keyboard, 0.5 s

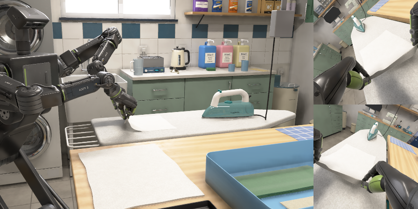R -132 393 1364, -9 96 28, 95 0 31, 0, tips 15 39 125, 17 52 126, 7 45 63, -10 43 56, -22 42 51. L -192 392 1538, 0 100 -3, -95 -1 -31, 0, tips 15 -37 125, 17 -50 125, 6 -45 63, -10 -43 56, -22 -42 51. Camera 462, 0 24 97, 100 -1 0

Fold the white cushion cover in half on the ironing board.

R> a17 r16 s11 L> a17 r17 s11 i1
